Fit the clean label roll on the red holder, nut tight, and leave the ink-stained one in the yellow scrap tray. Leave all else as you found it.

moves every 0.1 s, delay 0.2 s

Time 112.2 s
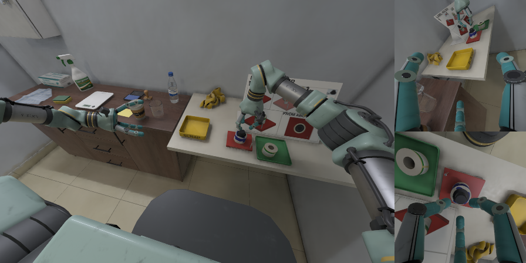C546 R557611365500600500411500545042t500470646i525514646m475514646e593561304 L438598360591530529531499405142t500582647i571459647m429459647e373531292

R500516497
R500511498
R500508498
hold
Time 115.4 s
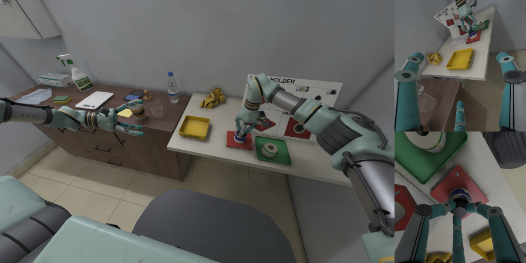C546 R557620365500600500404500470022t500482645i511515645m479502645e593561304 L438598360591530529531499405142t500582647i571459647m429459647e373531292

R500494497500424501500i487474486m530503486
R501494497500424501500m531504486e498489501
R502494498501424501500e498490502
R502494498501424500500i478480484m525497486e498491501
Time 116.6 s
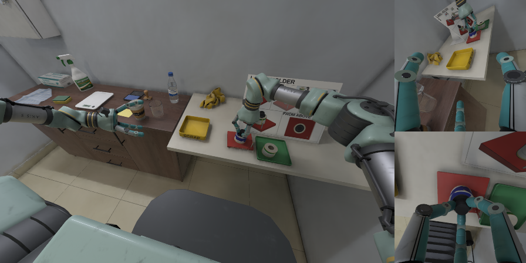C546 R557619364500600500593500464021t500483645i522509646m488510645e593551304 L438598360591530529531499405142t500582647i571459647m429459647e373531292

R500495499501425500500
R500495499500425501500
R499495499500424500500
R500495498500424500500
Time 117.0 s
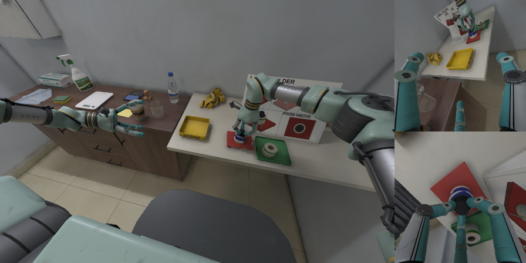C546 R557619364500600500590500544021t500483645i521510646m487510645e593548304 L438598360591530529531499405142t500582647i571459647m429459647e373531292

R500494498500428500500t501512494i478488488m515494492e496497501
R500494498500447500500t500504498i492495497m505498498
R500494498500472500500t500499500i501500500m500501500
R500494498500509500500t500498500i502500500m499501500
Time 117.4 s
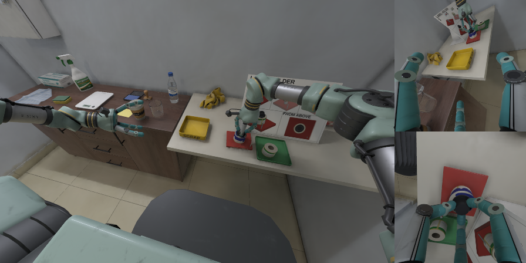C546 R557619364500600500533500594022t500482645i521510647m486510645e592547304 L438598360591530529531499405142t500582647i571459647m429459647e373531292

R500495498500541500500t500498499i503501499m499502499
R500498497500563500500t500497500i503502500m498502499
R501501498499572500500t500490501i506505500m490505500
R501501498500574501500t500490501i504504500m490504501
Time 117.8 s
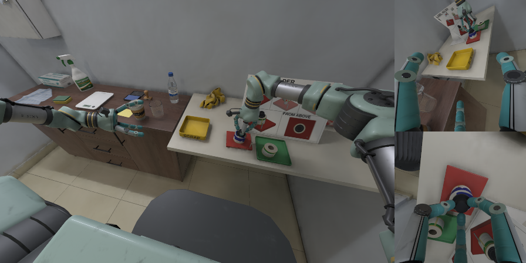C546 R557618365500600500555500583029t500479645i524511646m484512645e593547305 L438598360591530529531499405142t500582647i571459647m429459647e373531293

R502500498500575501500t500492501m491503501
R501500498500575500500
R501499498500576500500i500501500
R501499498500576500500t500499500
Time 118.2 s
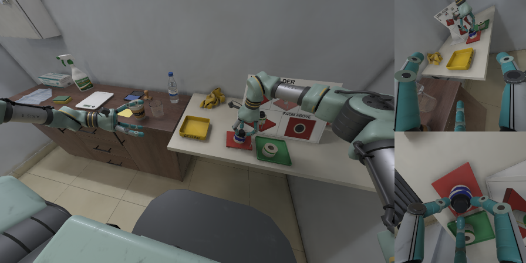C546 R557618365500600500599500517046t500469646i528515646m474516646e593549304 L438598360591530529531499405142t500582647i571459647m429459647e373531292

R500499499500576500500e499511500
R501499499500575500500
R501499498500575500500
R501498498500575500500
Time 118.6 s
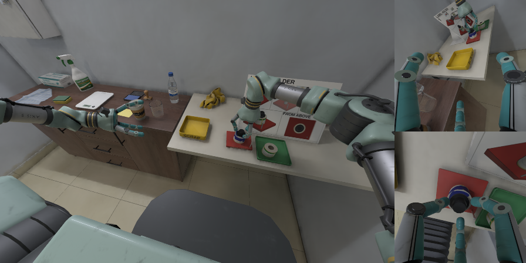C546 R557618365500600500579500439047t500468646i527516646m473516646e594551304 L438598360591530529531499405142t500582647i571459647m429459647e373531293

R501498498500576500500
R500499498500576500500e497514501 Le501501503
R500499498500576500500
R500499499500575500500
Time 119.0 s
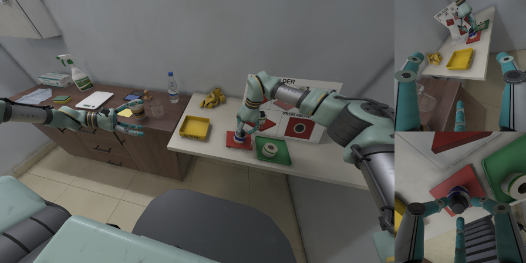C546 R557618365500600500509500400047t500468646i527516646m473516646e594554304 L438598360591530529531499405142t500582647i571459647m429459647e373531292

R500499499500575500500
R501499499500575500500
R500499498500576500500
R501499498500576500500
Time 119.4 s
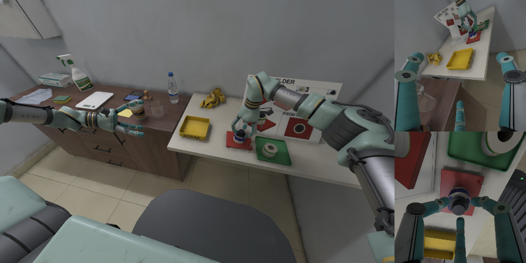C546 R557618365500600500433500426047t500468646i527516646m473516646e594558304 L438598360591530529531499405142t500582647i571459647m429459647e373532292

R501499498500576500500
R501499498500575500500
R501499499500575500500e494517501
R500499499500575500500
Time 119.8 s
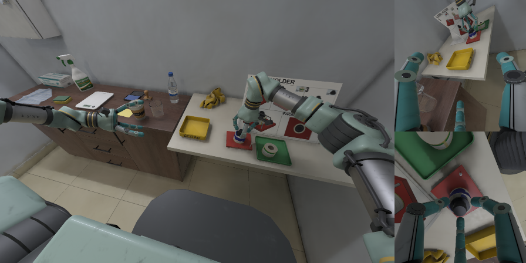C546 R557618364500600500400500499047t500468646i527516646m473516646e594562304 L438598360591530529531499405142t500582647i571459647m429459647e373532292

R500499499500572500500t500504500i497498500m503498500e494512501
R501499499500553500500t500512500i490494500m509494500
R501499499500531500500m509494500
R501499498t500511500i490494500m510494500
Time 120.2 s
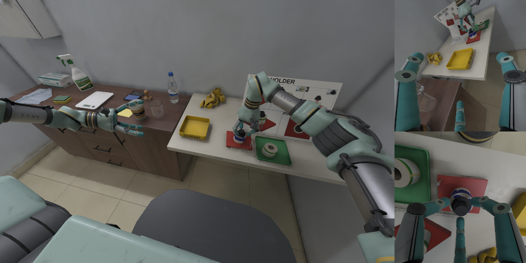C546 R557618365500600500428500569040t500472647i525514647m476514646e593566304 L438598360591530529531499405142t500582647i571459647m429459647e373531292

Rt500504498i494497497m506497497
Rt500509495i486492492m514492492
R501499498t500515491i477487485m523487485
Rt500516491i475486484m525486484
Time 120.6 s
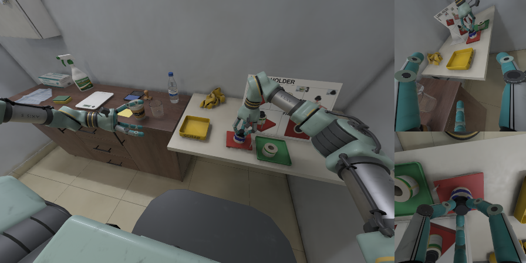C546 R557618365500600500436500577024t500483645i519510646m481511646e593566304 L438598360591530529531499405142t500582647i571459647m429459647e373531292

Ri476487485m524487485
R501500498500488500500t500512493i477489486m522488487
R502503498500466500500t500506497i482492490m519491490
R502503499500444500500t500507497i481490489m520490489
R502503499500431500500i481490488m521490488
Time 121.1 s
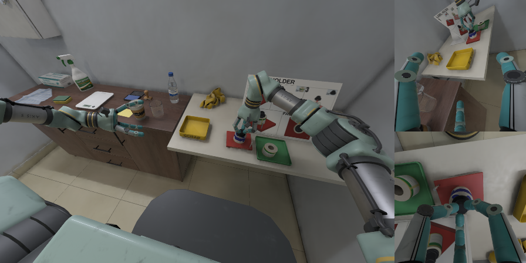C546 R557617365500600500432500573016t500489641i516508644m483508644e593565304 L438598360591530529531499405142t500582647i571459647m429459647e373531293

R503503500500426500500t500506498i483491490m520491490
R502503500500424500500
R502503500500424500500
R502504500500424500500
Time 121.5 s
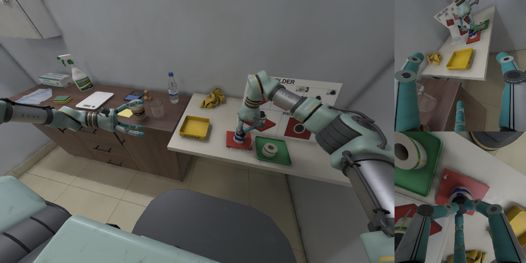C546 R557617365500600500401500511016t500488642i515508644m482508645e593560305 L438598360591530529531499405142t500582647i571459647m429459647e373531293

R501504500500424500500
R501504500500423500500
R500504500500423500500
R500504500500423500500t500507496i482491489m520491488
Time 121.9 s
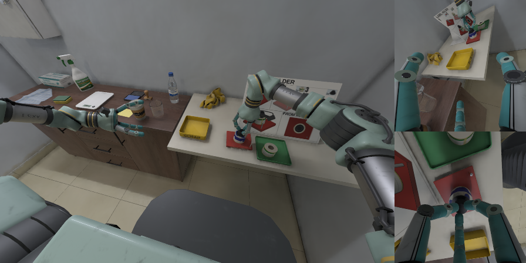C546 R557617366500600500424500435016t500488642i515508644m482507645e593556305 L438598360591530529531499405142t500582647i571459647m429459647e374531293

R500504500500424500500t500508496i481490489m521491488
R499504499500424500500i480490488m522490487
R499504499500424500500t500509495i479489487m523490486
R499504499500423500500
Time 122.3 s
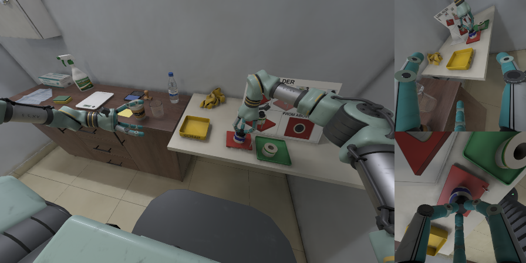C546 R557617367500600500496500400016t500488642i515508644m482507645e592553305 L438598360591530529531499405142t500582647i571459647m429459647e373531293

R499504498500423500500
R499504498500423500500e495497502
R499504497500423500500e496500502
R499504497500423500500
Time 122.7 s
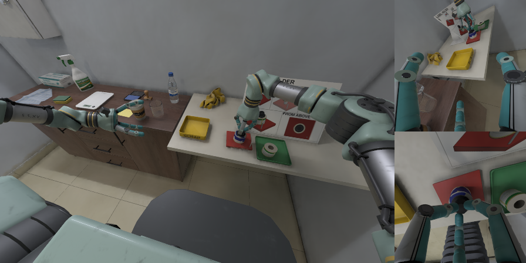C546 R556617367500600500570500429016t500488642i515508644m482507645e592550305 L438598360591530529531499405142t500582647i571459647m429459647e373531293

R499504497500423500500
R500504496500423500500
R500504496500423500500
R501504496500424500500
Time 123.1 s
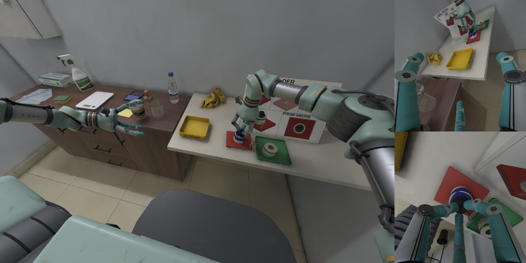C546 R556617366499600500600501504016t500488642i515508644m482507645e591548305 L438598360591530529531499405142t500582647i571459647m429459647e373531293

R501504496500424500500
R502504496500424500500
R502503496500435500500t500507496i482491489m520491488
R501503497500456500500t500496501i493498496m509498495
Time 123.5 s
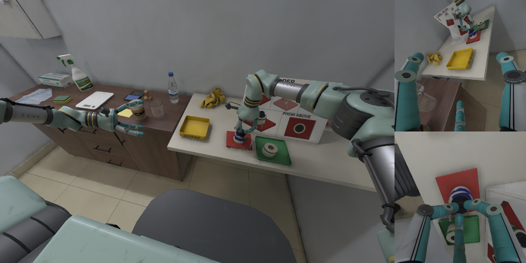C546 R556617365500600500566500576016t500488642i515508644m482507645e591545305 L438598360591530529531499405142t500582647i571459647m429459647e373531293

R501503497500490500500t500484504i507506501m495506500
R501503498500525500500t500480505i512509502m490509502
R501502498500552500500t500480505i514510503m488510503
R501500500500567500500t500491502m491506502
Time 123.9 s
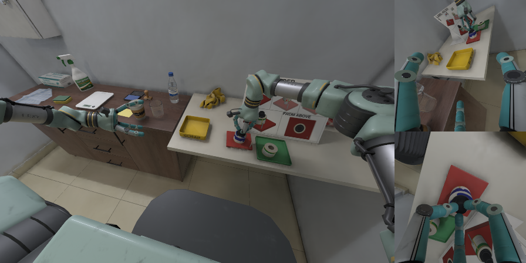C546 R556617365500600500529500596025t500480644i518509644m481509644e592545305 L438598360591530529531499405142t500582647i571459647m429459647e373531293

R501499500500573500500t500498501i504502501m497502501
R501499500500575500500t500501500i500499500e498511502
R501498499500576500500m501499500
R502498499500576500500
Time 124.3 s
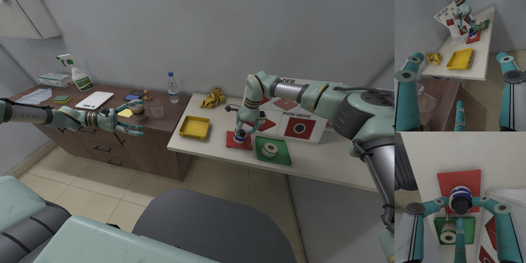C546 R556618365500600500584500555050t500467647i529517647m471517647e592547305 L438598360591530529531499405142t500582647i571459647m429459647e373531292

R501499499500576500500i499500500
R501499499500575500500
R500499498500575500500
R500498498500575500500
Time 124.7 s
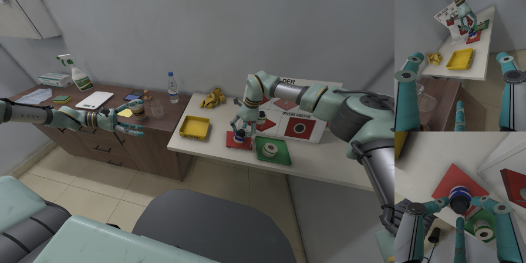C546 R556618365500600500597500475048t500468647i528516646m472516647e592549305 L438598360591530529531499405142t500582647i571459647m429459647e373531292

R501499498500576500500
R501499498500576500500
R501499499500576500500e498513502
R500499498500576500500
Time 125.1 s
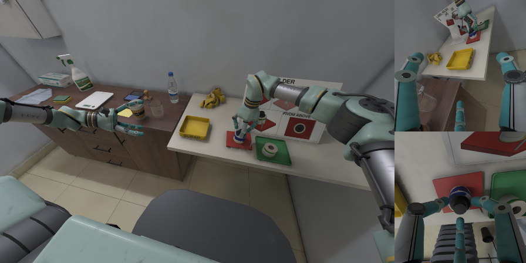C546 R556618365500600500548500412048t500468647i528516646m472516647e593551305 L438598360591530529531499405142t500582647i571459647m429459647e373531292

R501499499500575500500
R501499498500575500500
R501499498500575500500
R500499498500576500500
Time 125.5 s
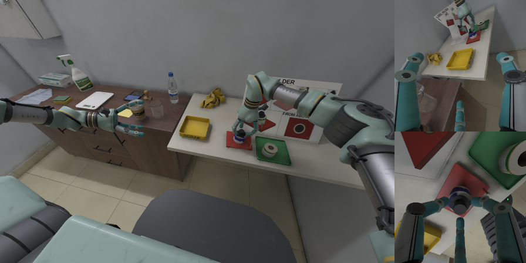C546 R556618365500600500468500405048t500468647i528516646m472516647e593555304 L438598360591530529531499405142t500582647i571459647m429459647e373532293

R501499499500576500500
R501499499500576500500
R501499499500575500500
R500499498500575500500e495517501
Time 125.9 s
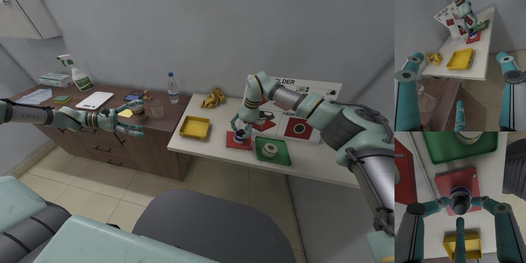C546 R556618365500600500408500460048t500468647i528516646m472516647e593559304 L438598360591530529531499405142t500582647i571459647m429459647e373532293

R500499498500575500500
R500499498500576500500
R501499499500564500500t500509500i493496500m508496500
R501499499500542500500t500512500i490494500m511494500
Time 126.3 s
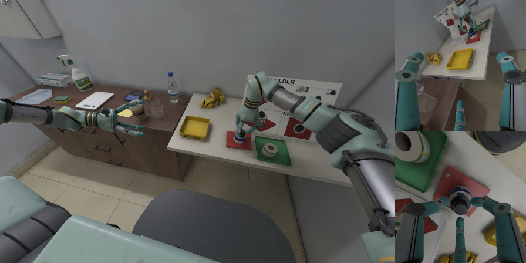C546 R556618365500600500408500540048t500468647i528516646m472516647e592563304 L438598360591530529531499405142t500582647i571459647m429459647e373531292

Rt500512500i490494500m511494500
R500499498t500503499i497498499m503498499
Rt500509496i489494495m511493494
Rt500516492i480489489m520488488
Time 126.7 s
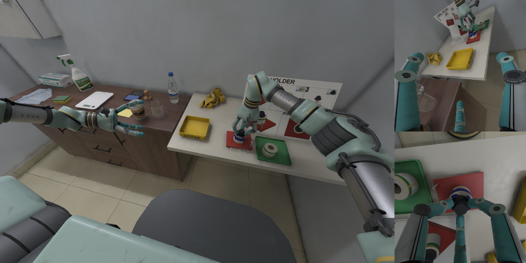C546 R556618365500600500436500577027t500479647i520511647m481511647e592565304 L438598360591530529531499405142t500582647i571459647m429459647e373531292

Rt500521489i474485484m526485483
Rt500517492i479488488m521488488
hold
hold
R501499498
R501500498
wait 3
R500499498500478501500
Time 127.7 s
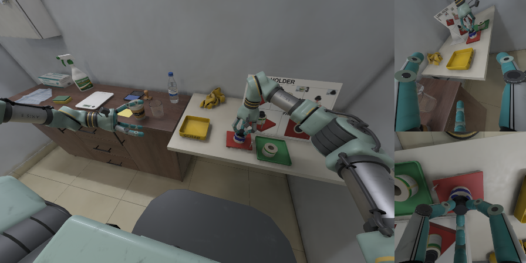C546 R556618365500600500436500577023t500481645i517511646m483510646e592565304 L438598360591530529531499405142t500582647i571459647m429459647e373531292

R500499498500455501500
R501499498500435500500
R501499498500427500500t500514494i484488491m519489490
R501499498501425500500t500513494i485488491m518490490
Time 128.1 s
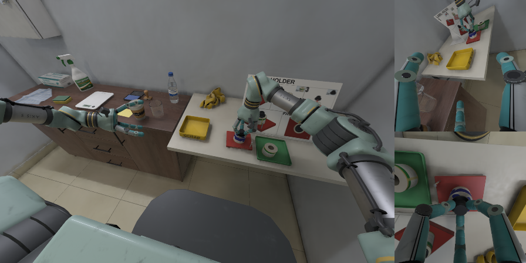C546 R556619365500600500413500549023t500481645i517511645m482510646e592563304 L438598360591530529531499405142t500582647i571459647m429459647e373531292

R501499498500425500500t500515493i483487489m521489488
R501499498500425500500t500518491i480486487m523488486
R501498498500425500500t500520490i478485486m526487484
R501498498500425500500
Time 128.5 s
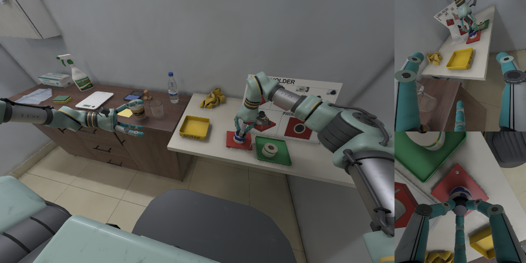C546 R556619365500600500404500470023t500481646i517511645m482510646e593559304 L438598360591530529531499405142t500582647i571459647m429459647e373531292

R501498498501425501500
R501498498501424500500
R501498498501424500500
R500498498500424500500e495494502
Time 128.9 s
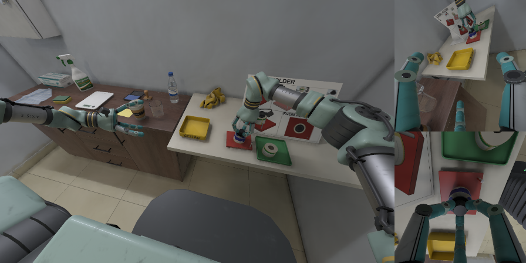C546 R556619365500600500457500410023t500481646i516510645m482509646e593555304 L438598360591530529531499405142t500582647i571459647m429459647e373531292

R500497498500425500500
R500497498500425500500
R501497498501425501500
R501497498500424501500
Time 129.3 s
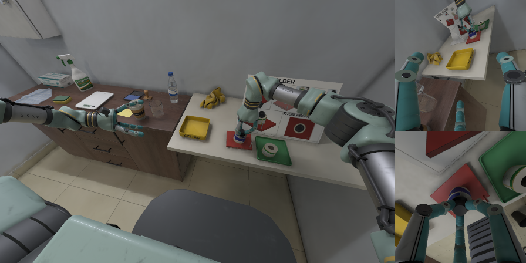C546 R556619365500600500536500407022t500480646i517510645m483509646e592552304 L438598360591530529531499405142t500582647i571459647m429459647e373531292

R501497498500424501500
R501497498500424500500
R501497498500425500500i479485487
R500497498500425500500
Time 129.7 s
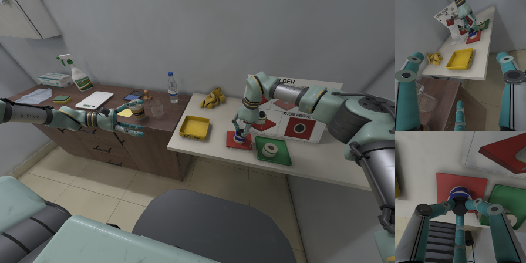C546 R556619365500600500593500464022t500480646i517510645m483509646e592549304 L438598360591530529531499405142t500582647i571459647m429459647e373531292

R500497498500425501500
R500497498500424501500
R501497498500424500500
R501497498500424500500
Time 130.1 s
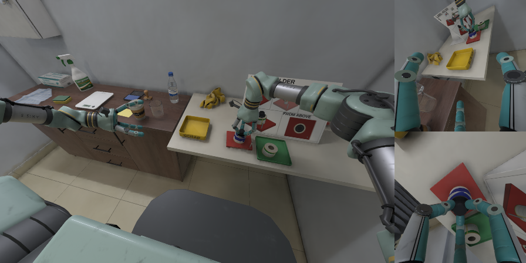C546 R556619365500600500590500543022t500480646i517509645m484510646e592547304 L438598360591530529531499405142t500582647i571459647m429459647e373531292

R501497498500428500500t500516493i483489491m518489490
R501497498500447500500t500505498i494496498m506496497
R501497498500473500500t500499500i501500500m499500500
R501497498500510500500t500498500i502501500m499501500
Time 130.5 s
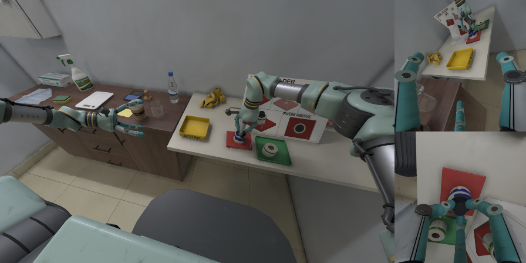C546 R556618365499600500534500594023t500480646i518510645m483510646e591545304 L438598360591530529531499405142t500582647i571459647m429459647e373531292

R501498498500541500500t500497499i502501499m498502499e498507502
R501499498500562500500t500496499i503501499m497502499
R501499498500572500500t500491500i508505500m491505500
R500499498499574500500i508505501m492504501
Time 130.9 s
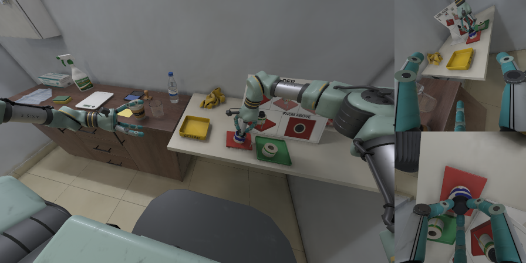C546 R556618365500600500556500583030t500476646i520511645m481512646e592546305 L438598360591530529531499405142t500582647i571459647m429459647e373531292

R500499498499575500500i505504502
R500499499500575500500
R500499498500576500500
R501499498500576500500
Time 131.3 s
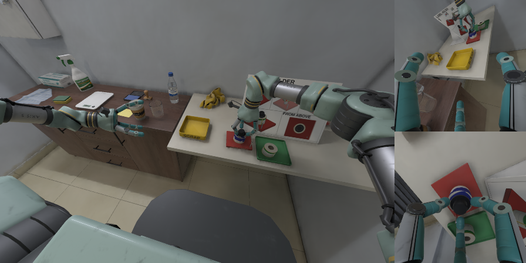C546 R556618365500600500599500516046t500469646i528516647m473516647e592548305 L438598360591530529531499405142t500582647i571459647m429459647e373531292

R501499498500576500500m499500500
R501499498500575500500e500512500
R501498499500575500500
R500499499500575500500
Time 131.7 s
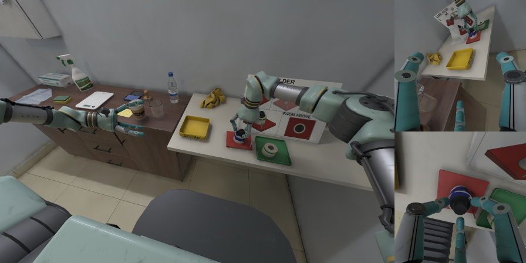C546 R556618365500600500578500438047t500469646i527516647m473516647e592550305 L438598360591530529531499405142t500582647i571459647m429459647e373531292

R501498499500576500500
R501499498500576500500
R501498498500576500500
R500499498500576500500
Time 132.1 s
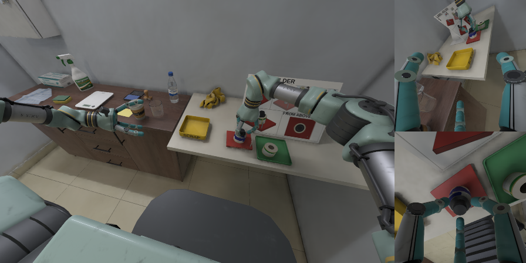C546 R556617365500600500508500400047t500469646i527516647m472516647e593552304 L438598360591530529531499405142t500582647i571459647m429459647e373531292

R500499498500575500500
R501499499500575500500e496514502
R501499498500575500500
R501499498500576500500
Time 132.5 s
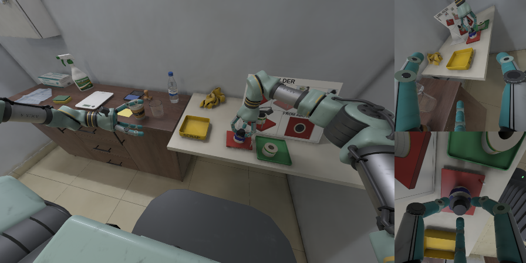C546 R556618365500600500432500427047t500469646i527516647m472516647e593555304 L438598360591530529531499405142t500582647i571459647m429459647e373531292

R501499499500576500500
R500499499500576500500
R500499499500575500500
R500499498500575500500
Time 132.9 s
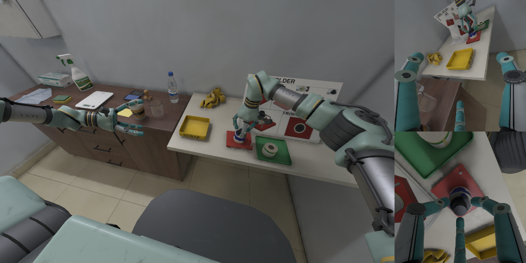C546 R556618365500600500400500500047t500469646i527516647m472516647e593559304 L438597360591530529531499405142t500582647i571459647m429459647e373531292

R501499498500572500500t500503500i496497499m504498500
R501499498500553500500t500511500i489493499m510494500
R501499498500531501500t500511500i489493500m510494500
Rt500511500i491495500m510495500
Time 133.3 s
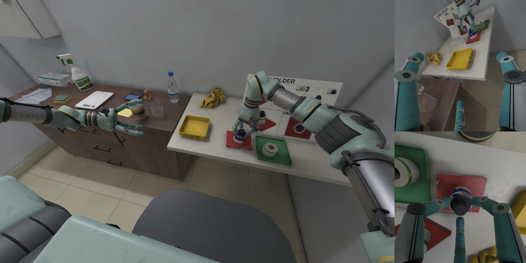C546 R556618365500600500429500570039t500472646i524514647m475514647e593563304 L438597360591530529531499405142t500582647i571459647m429459647e373531292

Rt500505498i493496497m508496497
Rt500510495i485492491m516491491
Rt500517490i476487484m524486484
Rt500518490i475486483m525485483
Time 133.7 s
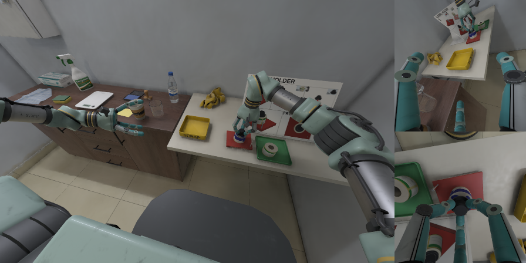C546 R556618365499600500437500578024t500480646i518510646m482511647e593564304 L438597360591530529531499405142t500582647i571459647m429459647e373531292

Rt500517491i476487484m524486484
hold
Ri476488485
R501495499
R501494499
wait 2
R501494499501477500500
R501493499501454500500
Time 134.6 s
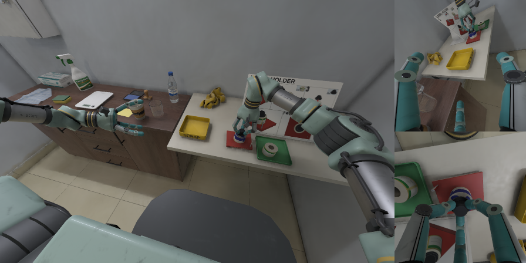C546 R556618365500600500437500577022t500482645i517509645m483510646e593564304 L438597360591530529531499405142t500582647i571459647m429459647e373531292

R501493499501435500500
R501493499501428500500e497487503
R501493499500426500500e497488501
R501493498501425500500
